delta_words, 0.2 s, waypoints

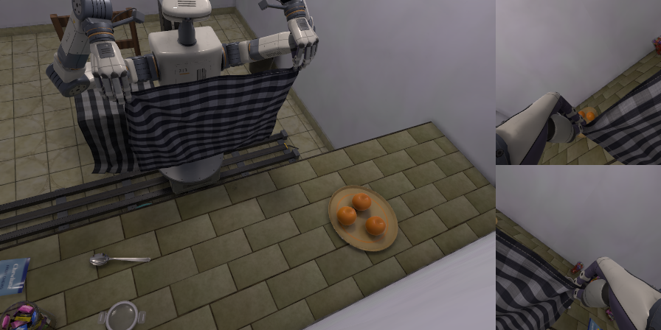R -253 590 599, 10 96 -24, 39 -26 -88, 0, tips 14 44 124, 23 53 127, 4 57 125, -12 45 120, -28 50 109. L 236 588 809, 11 96 -25, -38 28 88, 0, tips 13 -45 124, 21 -50 126, 4 -52 126, -12 -47 122, -27 -49 109. Camera 1044, 11 82 57, 99 -13 0

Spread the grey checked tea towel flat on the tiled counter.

R near 1 tipaway 0 open 1t506535481i496477489m500491496r500500500l500500500 L right 0 tipaway 0t507468482i498520491m501511494r500499500l500500500
